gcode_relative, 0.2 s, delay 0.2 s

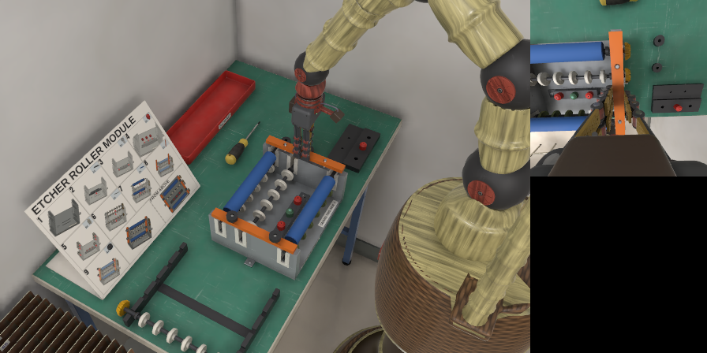R 493 -137 133, 0 0 -100, -1 -100 0, 21. Base. Camera 95 818 1232, 31 -57 -76, -88 -48 0

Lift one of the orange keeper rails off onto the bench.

G91 G1 X0.2 Y-0.6 Z11.4 A0.0 B0.0 C0.0 S11.2
